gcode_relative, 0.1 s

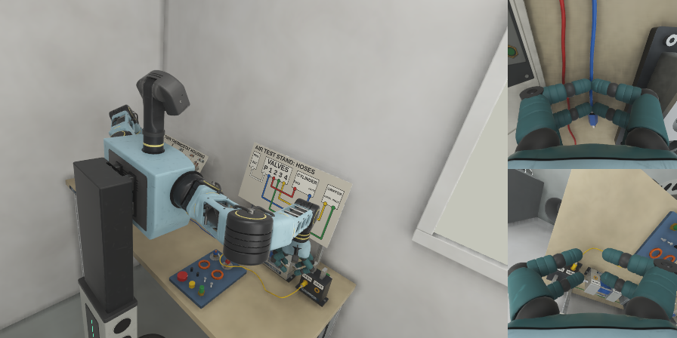R 270 -449 221, 0 0 -100, -50 87 0, 22, tips 19 -19 109, 19 19 109, -19 19 109, -19 -19 109. L 364 516 6, 0 0 -100, -100 -5 0, 0, tips 19 5 110, 19 -9 110, -19 -8 110, -19 7 110. Base. Camera -400 -767 856, 72 57 -39, 66 -73 15

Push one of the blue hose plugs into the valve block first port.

T1 G91 G1 X0.0 Y0.0 Z0.0 A0.0 B0.0 C0.0 S22.2
T2 G91 G1 X0.1 Y-0.5 Z3.8
